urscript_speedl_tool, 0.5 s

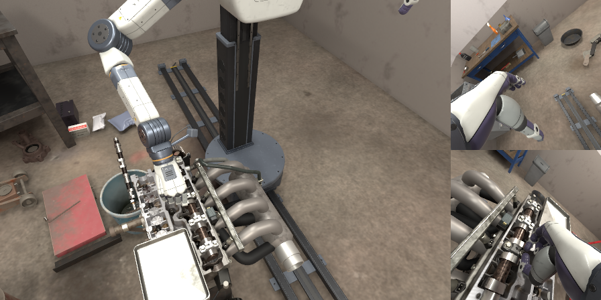R -141 733 473, 1 100 0, 41 0 -91, 0, tips 17 35 106, 19 55 108, 7 45 63, -10 42 57, -22 42 52. L 363 216 507, 0 100 0, -44 0 90, 96, tips 15 12 123, 21 -106 124, 4 -106 125, -13 -107 122, -28 -104 102. Base. Camera 1474, -1 74 68, 100 1 0

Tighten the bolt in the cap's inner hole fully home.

speedl(in_tool([-0.002, -0.004, -0.001, 0.00, 0.00, 1.85]), a=5) # right
rq_move(255) # right
set_thumb([0.000, 0.000, 0.000]) # right
set_index([0.000, 0.000, 0.000]) # right
set_middle([0.000, 0.000, 0.000]) # right
set_ring([-0.002, 0.002, -0.002]) # right
set_little([0.000, 0.000, 0.000]) # right
speedl(in_tool([0.000, 0.000, 0.000, 0.00, 0.00, 0.00]), a=5) # left
rq_move(0) # left
set_thumb([0.000, 0.000, 0.000]) # left
set_index([0.000, 0.000, 0.000]) # left
set_middle([0.000, 0.000, 0.000]) # left
set_ring([0.000, 0.000, 0.000]) # left
set_little([0.000, 0.000, 0.000]) # left
set_base([0.000, 0.000, 0.000])
